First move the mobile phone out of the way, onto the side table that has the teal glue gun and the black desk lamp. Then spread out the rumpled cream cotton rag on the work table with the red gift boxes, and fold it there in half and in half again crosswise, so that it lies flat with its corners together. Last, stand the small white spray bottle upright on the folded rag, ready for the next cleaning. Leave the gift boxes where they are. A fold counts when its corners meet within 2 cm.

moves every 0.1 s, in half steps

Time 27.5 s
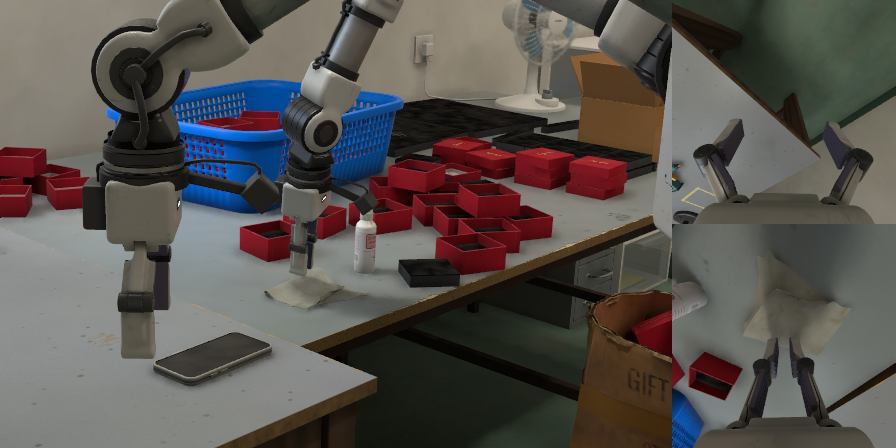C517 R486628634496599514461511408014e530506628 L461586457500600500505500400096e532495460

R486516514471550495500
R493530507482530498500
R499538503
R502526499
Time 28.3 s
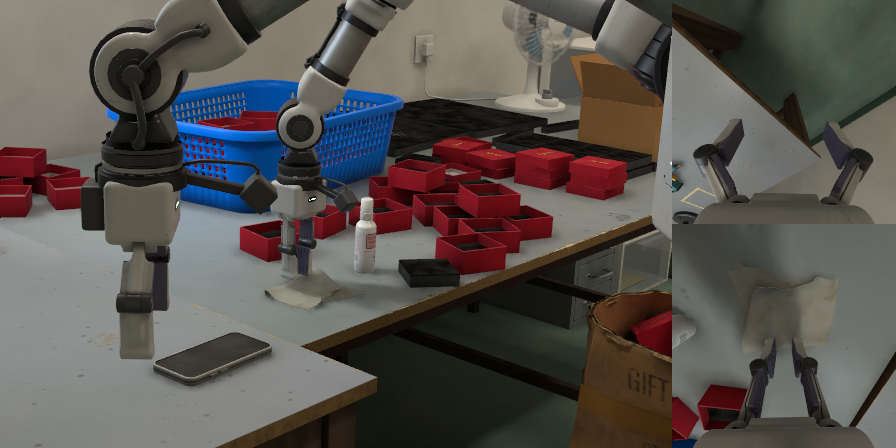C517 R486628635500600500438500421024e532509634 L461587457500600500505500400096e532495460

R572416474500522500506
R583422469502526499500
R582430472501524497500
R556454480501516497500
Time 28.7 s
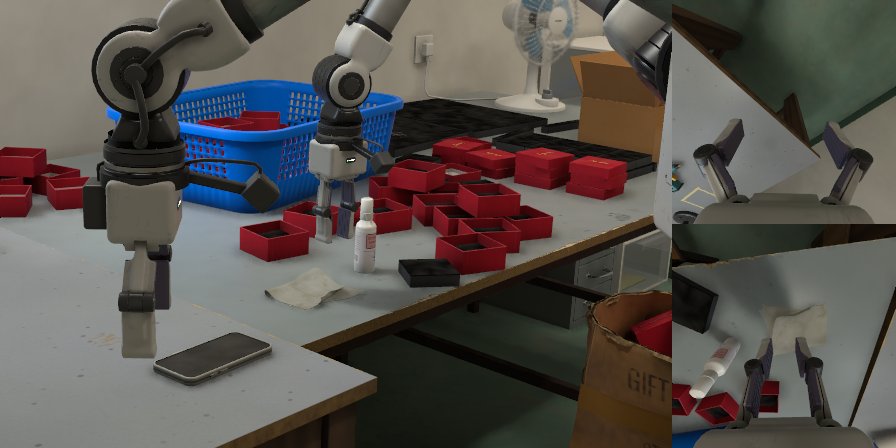C517 R501612630499600500427499432030e547494642 L462586457500600500505500400096e532495460

R525480491
R508496497
hold
hold
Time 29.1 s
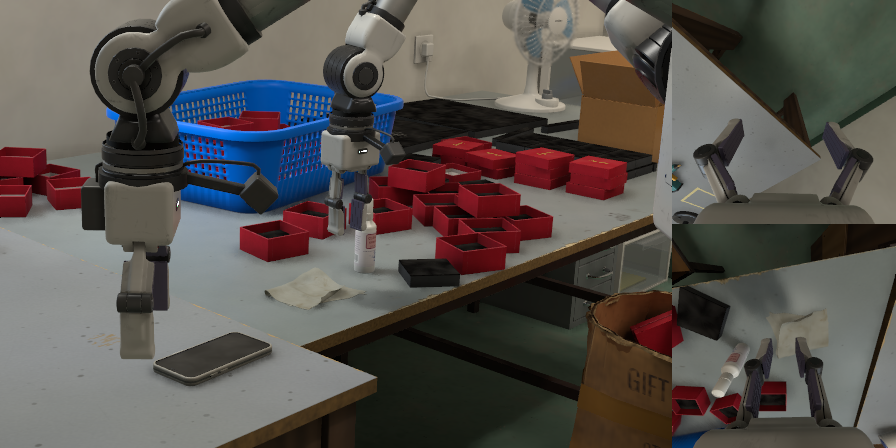C517 R503610629500600500425500434030e549493643 L461587457500600500505500400096e532496460

hold
hold
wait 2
R503498498
hold
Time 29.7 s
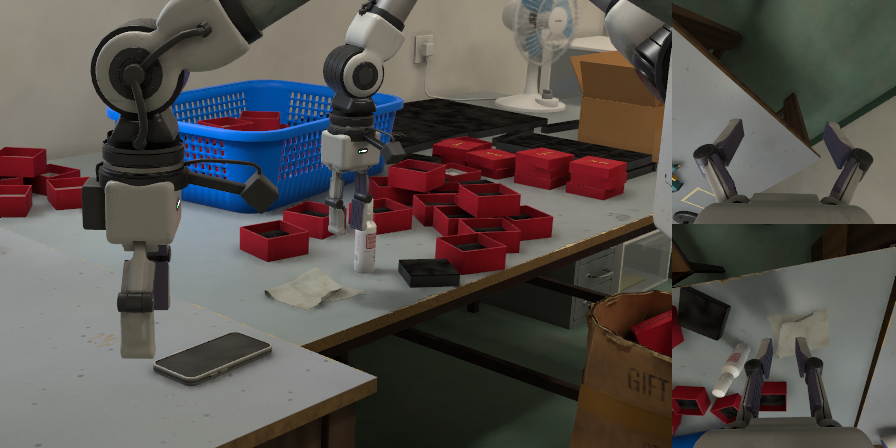C517 R504610629500600500425500434030e549493643 L461586457500600500505500400096e532495460

hold
hold
R492528524498498501500
R478560550498496504503
R473580564498496504500
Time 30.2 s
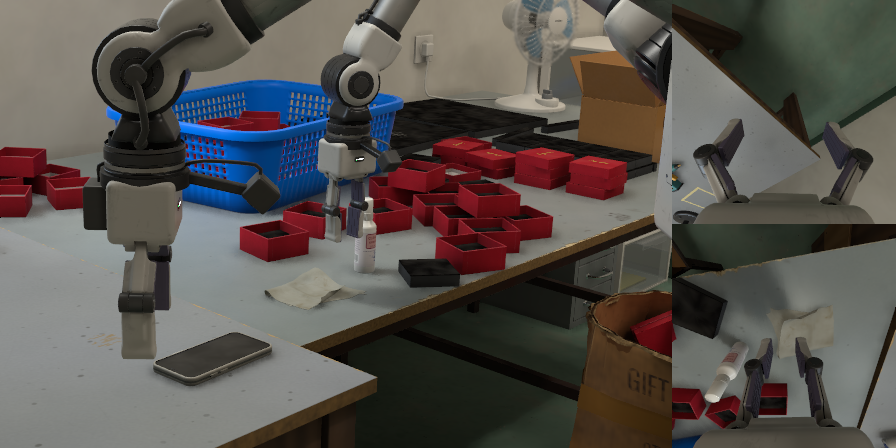C517 R501616634499600499426499433032e547498646 L462586457500600500505500400096e532495460

R473578561498496504500
R481566544
R491552525499498503500
R498542511
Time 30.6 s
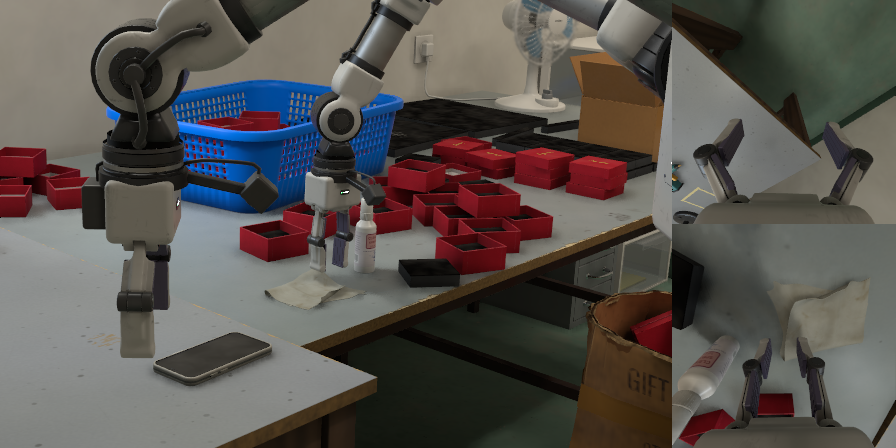C517 R497631643498600497427497432033e542510648 L461586457500600500505500400096e532495460

R501534504
R502520499
R501506497501500502488
R498502497
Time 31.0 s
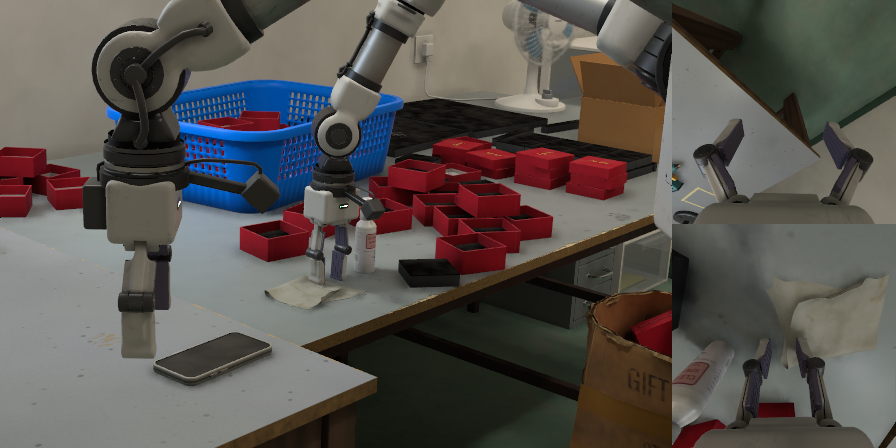C517 R497635644497600497427496431028e539513646 L462586457500600500505500400096e532495460

R494502492500500500482
R493502490
R495502489500500500495
R495502489500500500495
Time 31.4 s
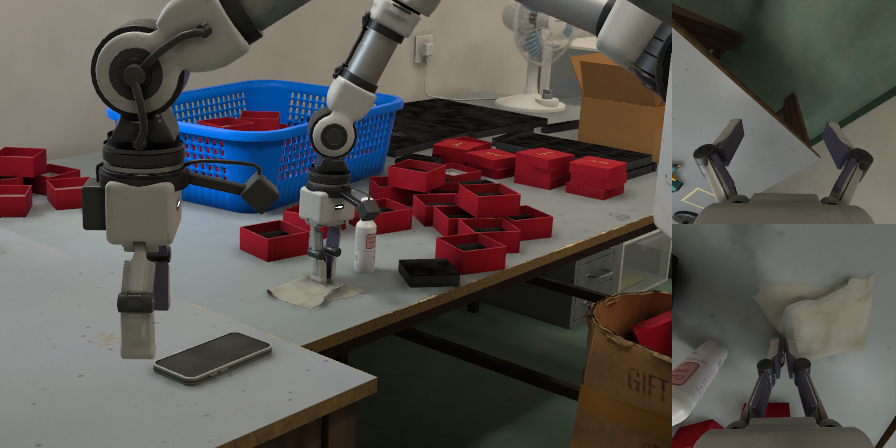C517 R495635642497600497427496431003e537513644 L461586457500600500505500400096e532495460

R496500491
R498500494
hold
hold
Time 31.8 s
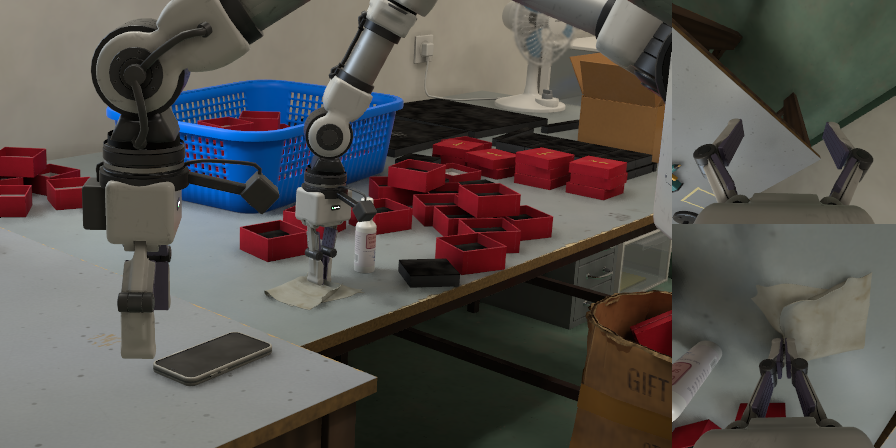C517 R494635641497600497427496431003e536513643 L462586457500600500505500400096e532495460

hold
R492474488509500492500
R482450476516500485500
R471444467523500477500
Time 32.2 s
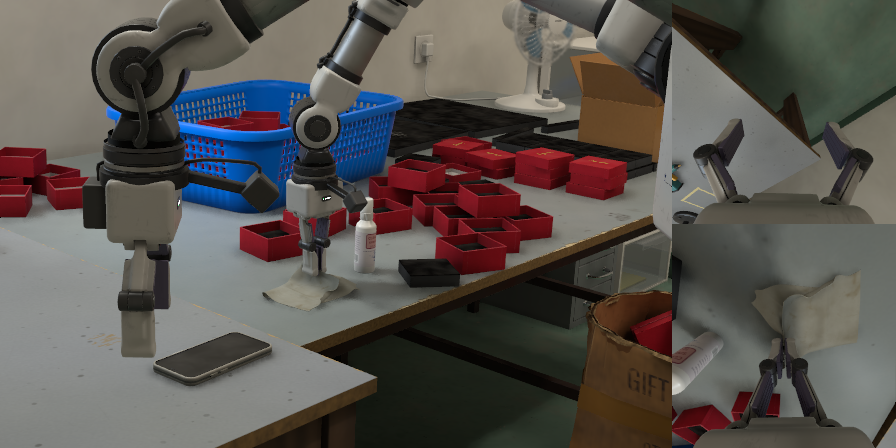C517 R491629639504600504428506431003e534510637 L461586457500600500505500400096e532495460

R470456465527500472500
R471476464529500471500
R472490466529498471500
R473502467529496471500
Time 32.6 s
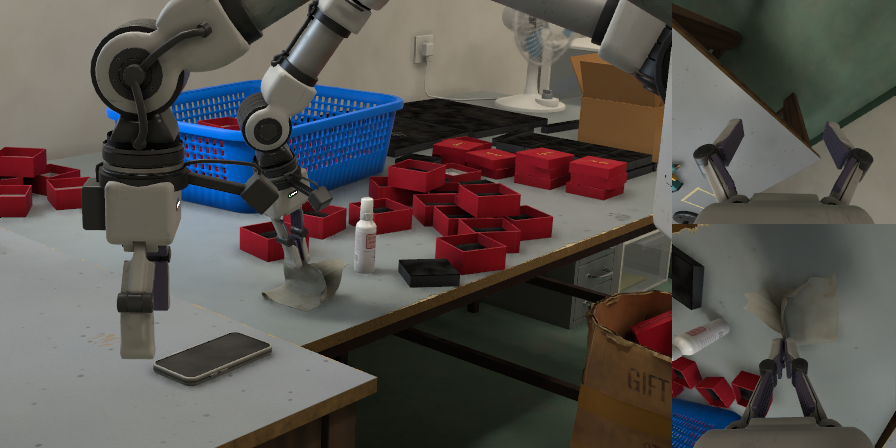C517 R484625632525594524432534435003e523511617 L461586457500600500505500400096e532495460

R476508468529496471500
R479514468529496471500
R479518468529496471500
R479526468530496473500
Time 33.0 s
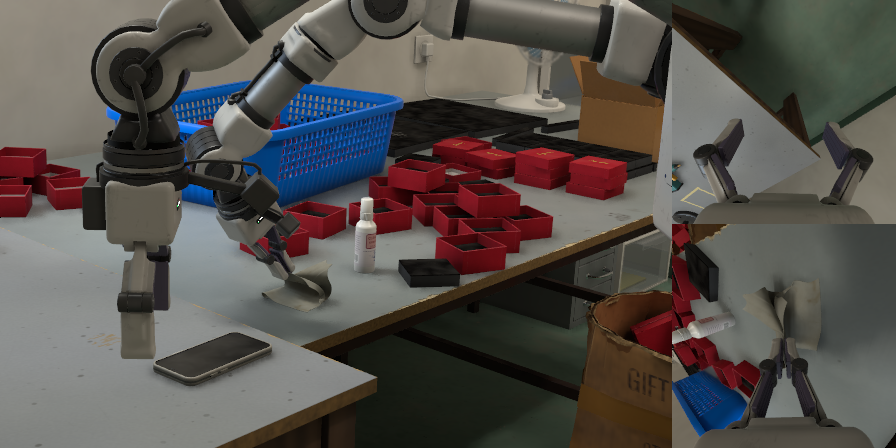C517 R479628625542580542444560443003e515528600 L462586457500600500505500400096e532495460

R481530472527496475500
R491520482518496483500
hold
hold
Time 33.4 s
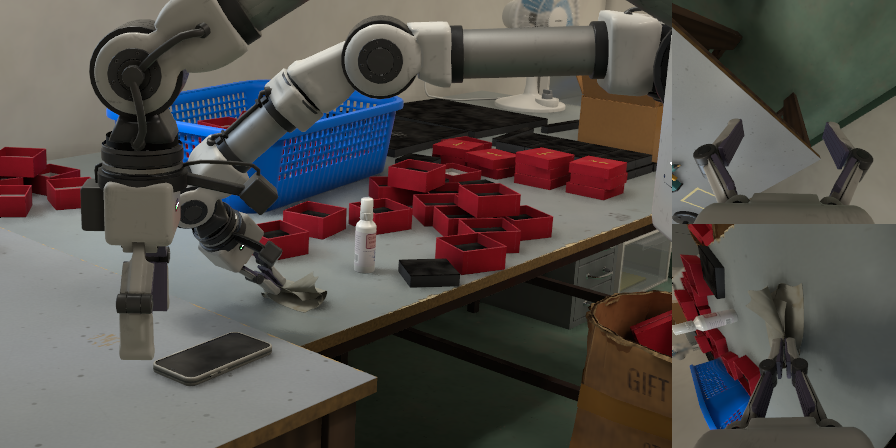C517 R477632622549571551452571449003e513545592 L461587457500600500505500400096e532495460

R504498502
hold
hold
hold
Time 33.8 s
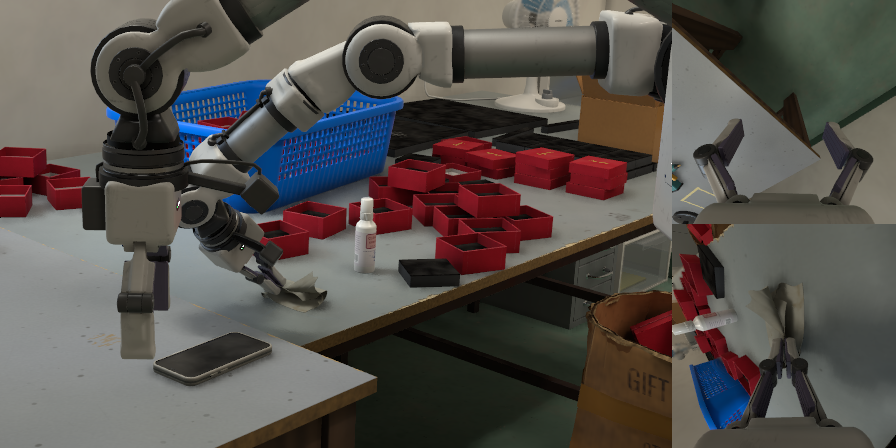C517 R477632622549571551452571448003e513545592 L461586457500600500505500400096e532495460

hold
hold
R506496501
hold
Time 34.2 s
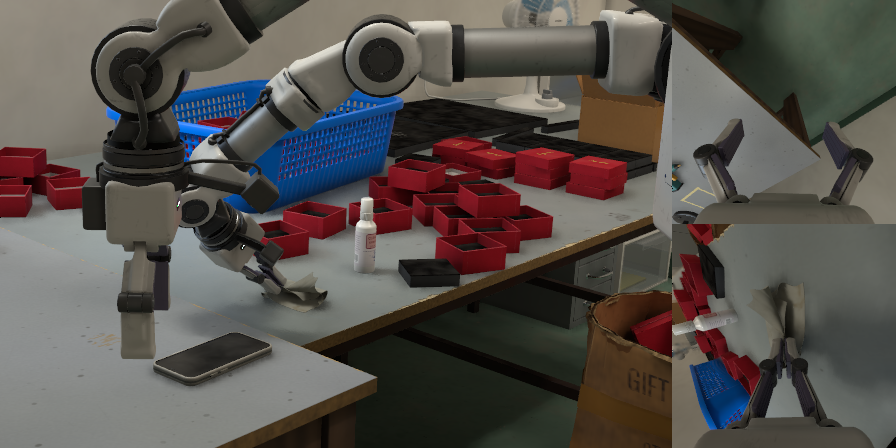C517 R477632622549571551451571448003e513544592 L461586457500600500505500400096e532495460

hold
R503498501
hold
hold
hold
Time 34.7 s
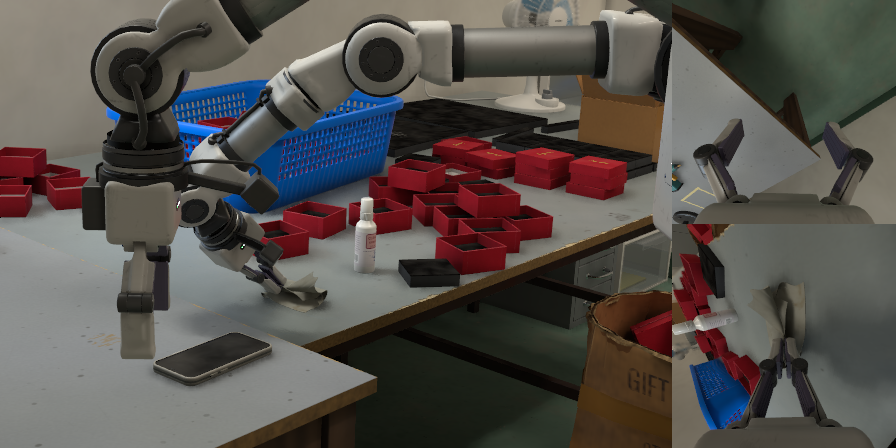C517 R477632622549571551451571448003e513544592 L461586457500600500505500400096e532495460

hold
hold
R494498502501512502500
R488498503500522500511
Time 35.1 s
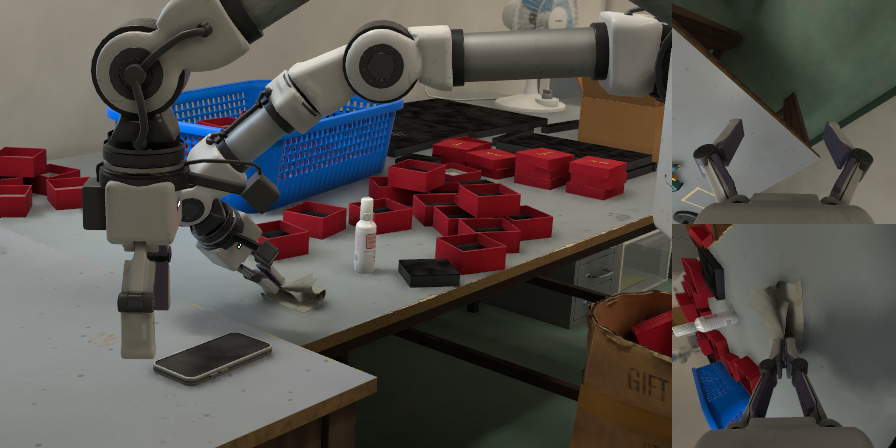C517 R475632622551571549448570451003e513546593 L462586457500600500505500400096e532495460

R496494505500516500500
R505488504500506500500
R502470492496500505500
R496460479491500511500
